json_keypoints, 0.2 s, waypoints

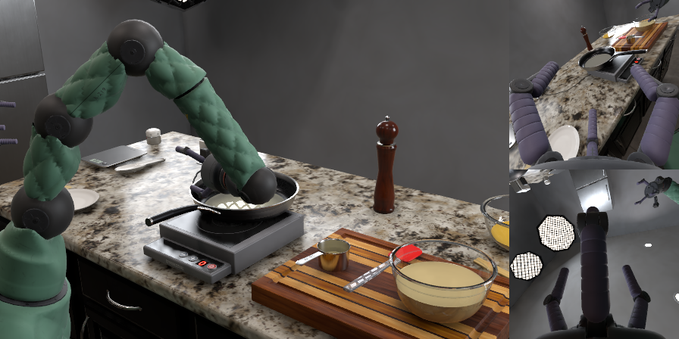R 240 -473 327, 85 52 -7, -52 81 -25, 102. L 535 17 360, -3 -100 -7, -99 2 14, 102. Camera -1085 -531 784, 94 -5 -34, -7 -100 -3
{"right": {"points": [137.6, -536.2, 335.5, 271.4, -523.1, 342.4, 207.7, -423.7, 311.7]}, "left": {"points": [538.9, 136.7, 368.3, 474.8, 18.4, 368.5, 595.5, 15.8, 351.0]}}

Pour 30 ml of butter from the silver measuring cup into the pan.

{"right": {"points": [137.9, -536.2, 306.7, 271.7, -523.2, 313.7, 208.0, -423.8, 282.9]}, "left": {"points": [539.0, 136.3, 339.8, 474.9, 17.9, 339.9, 595.7, 15.4, 322.7]}}
